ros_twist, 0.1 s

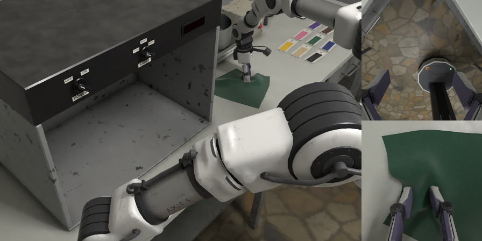R 236 -792 868, -20 6 -98, 33 95 0, 31. L 680 248 1120, 0 0 -100, 0 -100 0, 96. Camera 595 555 1800, -4 -75 -66, -100 5 1

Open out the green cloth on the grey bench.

right_twist: {linear: {x: -0.001, y: 0.001, z: -0.006}, angular: {x: 0.02, y: 0.03, z: 0.00}}
right_gripper: {position: 0.040}
left_twist: {linear: {x: 0.000, y: -0.001, z: 0.000}, angular: {x: 0.00, y: 0.00, z: 0.00}}
left_gripper: {position: 0.096}
